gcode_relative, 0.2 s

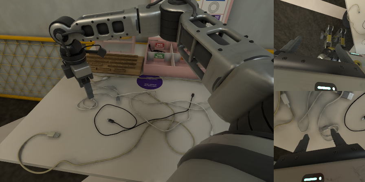R 508 -143 41, 0 0 -100, -100 4 0, 70. L 233 330 412, 0 0 -100, 0 -100 0, 110. Base. Head -40 42. Camera 104 -54 364, 57 -48 -67, -64 -77 0

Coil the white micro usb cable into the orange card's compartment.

T1 G91 G1 X0.7 Y-0.1 Z-0.1 A0.0 B0.0 C-17.6 S69.6
